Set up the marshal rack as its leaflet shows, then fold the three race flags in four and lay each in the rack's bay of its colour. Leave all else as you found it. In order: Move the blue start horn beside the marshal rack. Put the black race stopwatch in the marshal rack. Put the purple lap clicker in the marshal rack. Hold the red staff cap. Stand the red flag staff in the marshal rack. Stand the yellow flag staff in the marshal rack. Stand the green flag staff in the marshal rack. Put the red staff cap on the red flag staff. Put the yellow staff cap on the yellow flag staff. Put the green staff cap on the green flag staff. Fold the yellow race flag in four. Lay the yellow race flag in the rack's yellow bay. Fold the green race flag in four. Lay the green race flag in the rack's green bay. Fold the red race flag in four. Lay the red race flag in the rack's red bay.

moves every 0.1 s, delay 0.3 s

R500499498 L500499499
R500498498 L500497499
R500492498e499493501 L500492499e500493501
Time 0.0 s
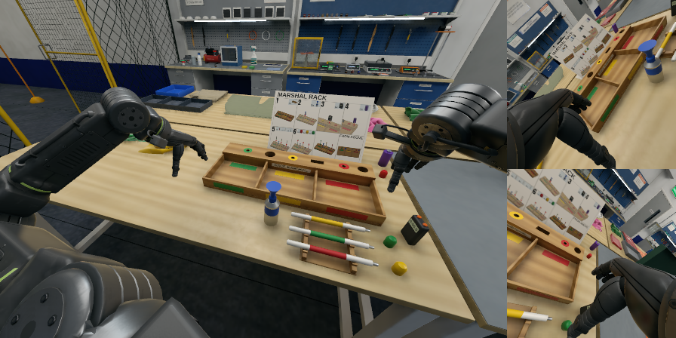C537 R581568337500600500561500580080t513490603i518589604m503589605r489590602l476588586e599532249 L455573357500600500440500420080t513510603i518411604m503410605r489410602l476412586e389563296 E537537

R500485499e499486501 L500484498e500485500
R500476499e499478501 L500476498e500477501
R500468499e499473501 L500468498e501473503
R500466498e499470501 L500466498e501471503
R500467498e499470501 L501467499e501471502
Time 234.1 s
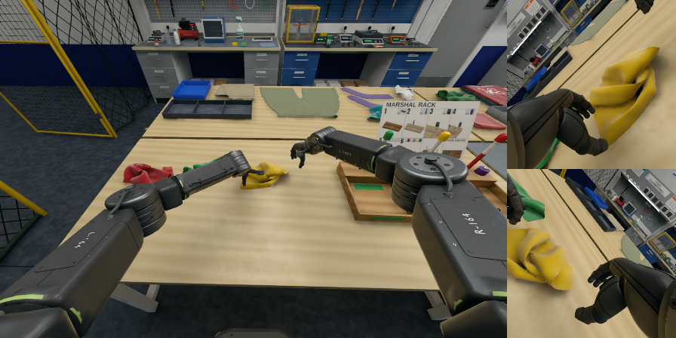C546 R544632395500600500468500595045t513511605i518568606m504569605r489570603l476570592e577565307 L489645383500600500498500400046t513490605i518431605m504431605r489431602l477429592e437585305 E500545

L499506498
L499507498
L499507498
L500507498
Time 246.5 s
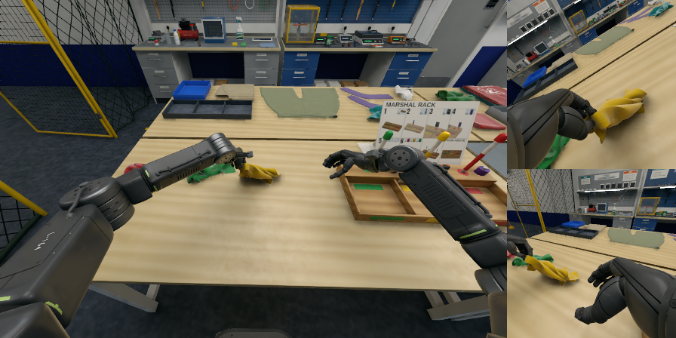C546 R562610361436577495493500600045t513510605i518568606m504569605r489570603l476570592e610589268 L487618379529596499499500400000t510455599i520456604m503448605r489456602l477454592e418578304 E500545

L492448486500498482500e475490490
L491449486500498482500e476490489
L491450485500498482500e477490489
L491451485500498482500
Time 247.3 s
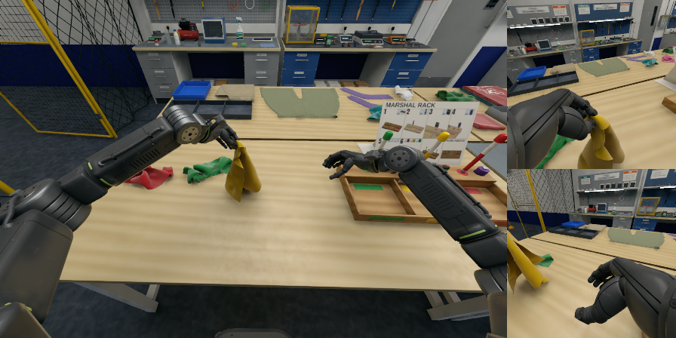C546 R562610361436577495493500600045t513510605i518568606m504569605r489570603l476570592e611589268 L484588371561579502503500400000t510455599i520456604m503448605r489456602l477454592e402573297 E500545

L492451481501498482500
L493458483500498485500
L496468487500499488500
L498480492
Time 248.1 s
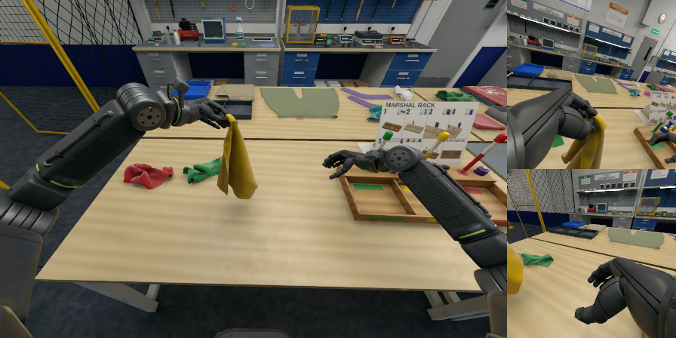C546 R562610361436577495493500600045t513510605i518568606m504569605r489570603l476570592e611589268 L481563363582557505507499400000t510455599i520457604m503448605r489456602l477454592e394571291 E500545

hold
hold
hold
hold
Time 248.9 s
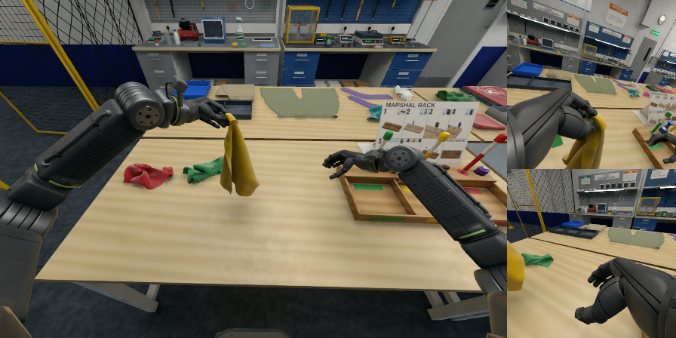C546 R562610361436577495493500600045t513510605i518568606m504569605r489570603l476570592e611589268 L481563363582557505506499400000t510455599i520457604m503448605r489456602l477454592e394571291 E500545

hold
hold
hold
hold
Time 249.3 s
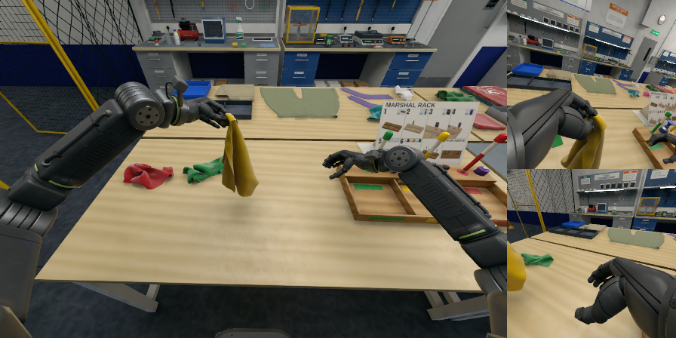C546 R562610361436577495493500600045t513510605i518568606m504569605r489570603l476570592e611589268 L481563363582557505506499400000t510455599i520457604m503448605r489456602l477454592e394571291 E500545

hold
hold
hold
hold
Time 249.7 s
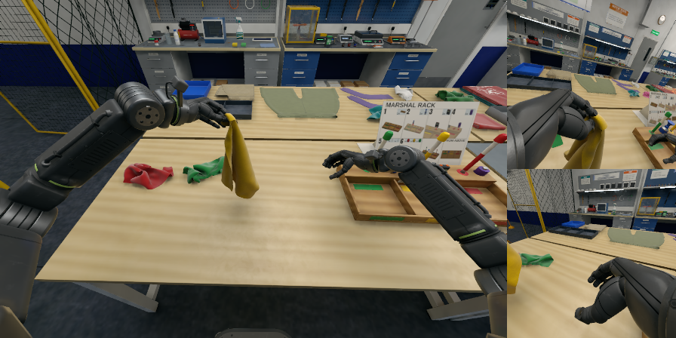C546 R562610361436577495493500600045t513510605i518568606m504569605r489570603l476570592e611589268 L481563363582557505506499400000t510455599i520457604m503448605r489456602l477454592e394571291 E500545

hold
hold
hold
hold
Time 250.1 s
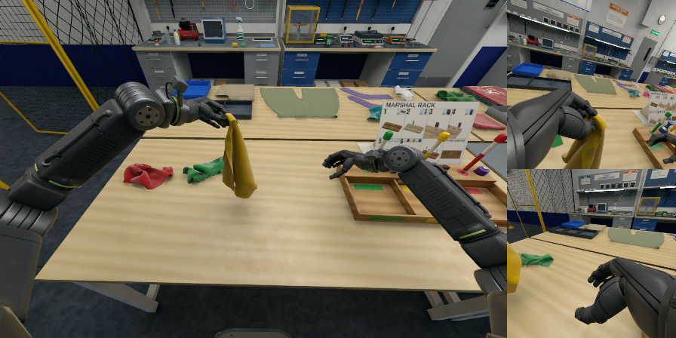C546 R562610361436577495493500600045t513510605i518568606m504569605r489570603l476570592e611589268 L481563363582557505506499400000t510455599i520457604m503448605r489456602l477454592e394571291 E500545

hold
hold
hold
hold
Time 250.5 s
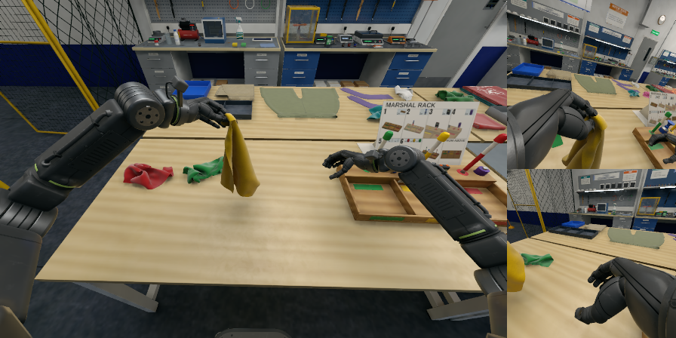C546 R562610361436577495493500600045t513510605i518568606m504569605r489570603l476570592e611589268 L481563363582557505506499400000t510455599i520457604m503448605r489456602l477454592e394571291 E500545

hold
hold
hold
hold
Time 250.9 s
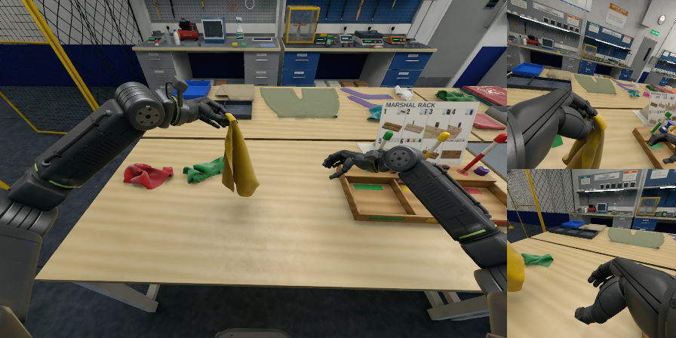C546 R562610361436577495493500600045t513510605i518568606m504569605r489570603l476570592e611589268 L481563363582557505506499400000t510455599i520457604m503448605r489456602l477454592e394571291 E500545

hold
hold
hold
hold
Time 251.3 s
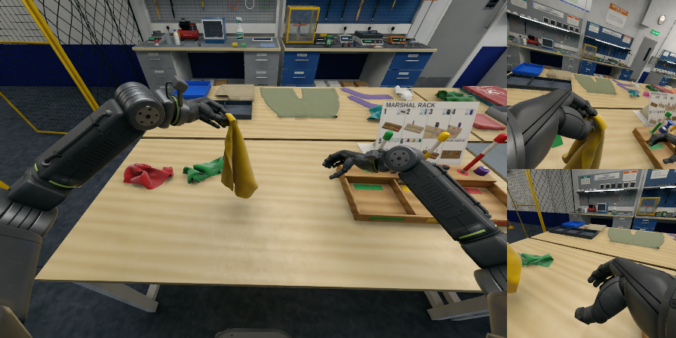C546 R562610361436577495493500600045t513510605i518568606m504569605r489570603l476570592e611589268 L481563363582557505506499400000t510455599i520457604m503448605r489456602l477454592e394571291 E500545

hold
hold
hold
hold
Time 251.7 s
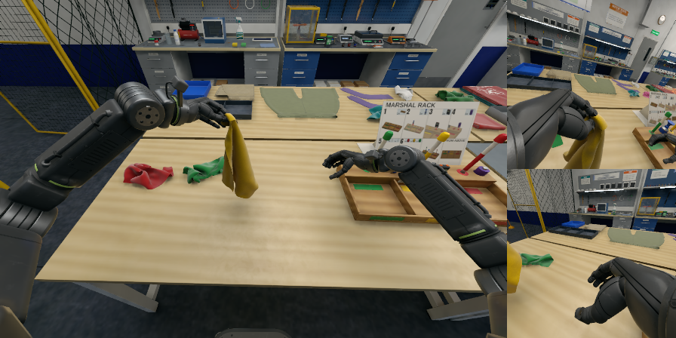C546 R562610361436577495493500600045t513510605i518568606m504569605r489570603l476570592e611589268 L481563363582557505506499400000t510455599i520457604m503448605r489456602l477454592e394571291 E500545

hold
hold
hold
hold
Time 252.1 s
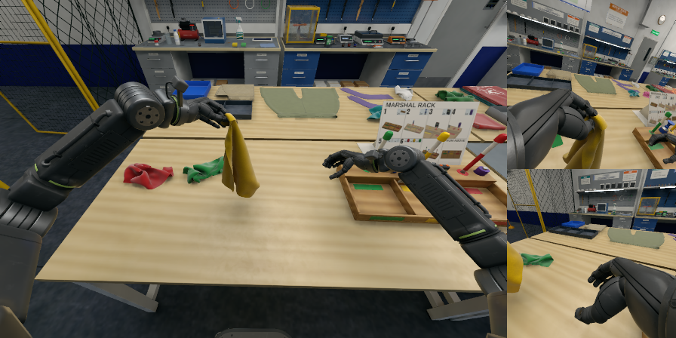C546 R562610361436577495493500600045t513510605i518568606m504569605r489570603l476570592e611589268 L481563363582557505506499400000t510455599i520457604m503448605r489456602l477454592e394571291 E500545

hold
hold
hold
hold
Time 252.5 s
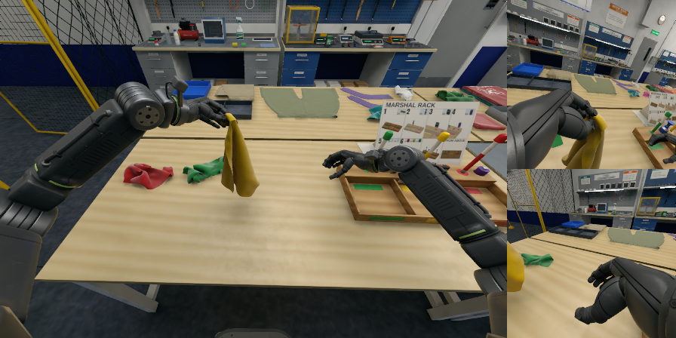C546 R562610361436577495493500600045t513510605i518568606m504569605r489570603l476570592e611589268 L481563363582557505506499400000t510455599i520457604m503448605r489456602l477454592e394571291 E500545

hold
Re505489503
R499499499e512476502
Re515467503 Le499497500
Re514464504
Re512465504
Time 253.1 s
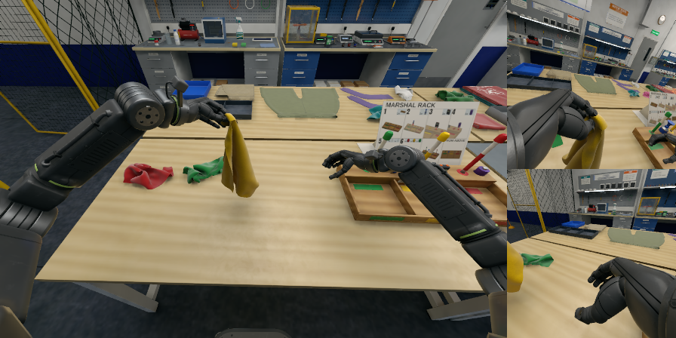C546 R562610361436577495493500600045t513510605i518568606m504569605r489570603l476570592e612586269 L481563363582557505506499400000t510455599i520457604m503448605r489456602l477454592e394571291 E500545

Re509467506
Re507469506
Re505471506
Re503473507
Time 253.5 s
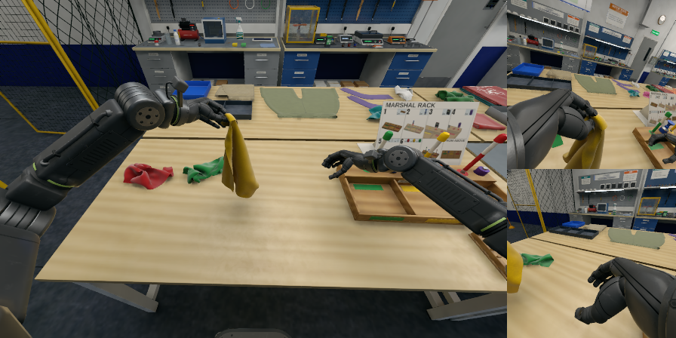C546 R562610361436577495493500600045t513510605i518568606m504569605r489570603l476570592e616575270 L481563363582557505506499400000t510455599i520457604m503448605r489456602l477454592e394570291 E500545

R500499498t500501500i500498500m500498500r500498500l500498500e502474506
R494502493501502502500t500503500m500499500r500496500l500497500e503481501
R486505486501504505500t500510499i500495500m500498500e504489496
R474509477502508509500t500501500i500499500m499500500
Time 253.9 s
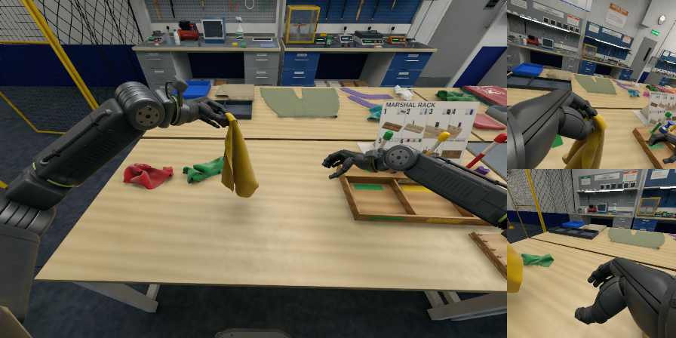C546 R562610361436577495493500600045t513511605i518568606m504569605r489569603l476570592e618566271 L481563363582557505506499400000t510455599i520457604m503448605r489456602l477454592e394570291 E500545

R465511470502511512500t500499500m500498500
R460512469503512513500
R459510470503510514500
R458509473502508514500
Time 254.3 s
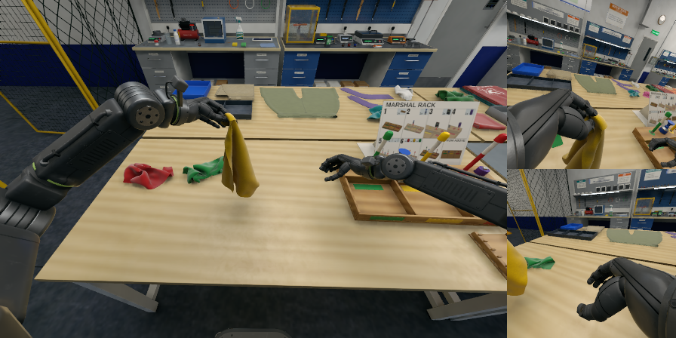C546 R556613356431572502501498600039t513514605i518565606m503567605r489566603l476568592e620562268 L481563363582557505506499400000t510455599i520457604m503448605r489456602l477454592e394570291 E500545

R458509474502509514500
R459510475503511515500
R459510477504513516500
R459510480504515517500e476571475
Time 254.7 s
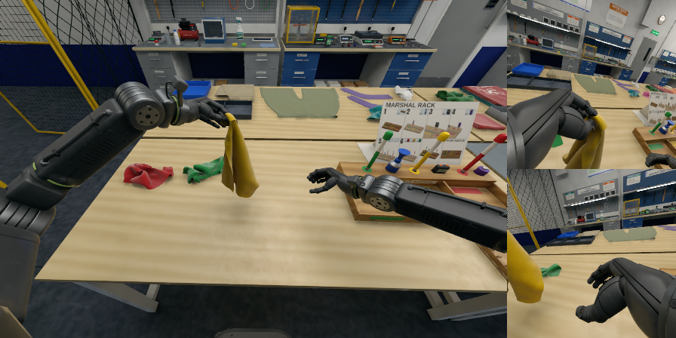C546 R542616348422561511511497599040t513513605i518566606m504566605r489566603l476568592e620570265 L481563363582557505506499400000t510455599i520457604m503448605r489456602l477454592e394570291 E500545

R458509483504515517500
R457509486504515517500
R456507489504515517500
R455506491504515517500
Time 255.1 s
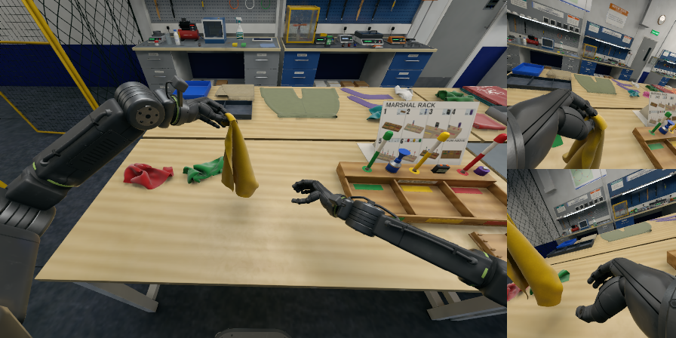C546 R529619342415547524525497597040t513513605i518566606m504566605r489566603l476568592e614591258 L481563363582557505506499400000t510455599i520457604m503448605r489456602l477454592e394570291 E500545

R456505494504514515500
R456506496504513513500e430553475
R456505501504512511500
R456504505505511509500
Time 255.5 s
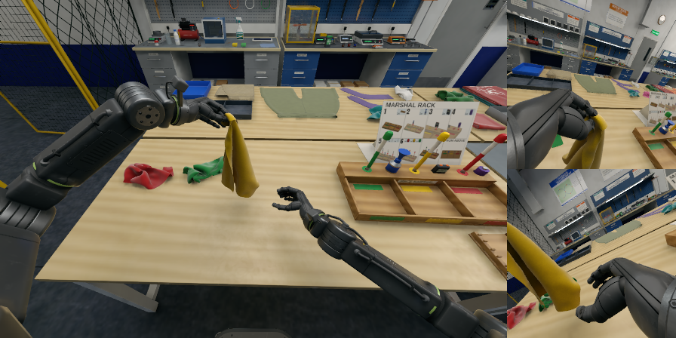C546 R515621339413530539540499591040t513513605i518566606m504566605r489566603l476568592e596613249 L481563363582557505506499400000t510455599i520457604m503448605r489456602l477454592e394570291 E500545

R457503509505510508500e425528487
R459504510505510508500e427520490
R465503511504508507500
R472503510503507506500
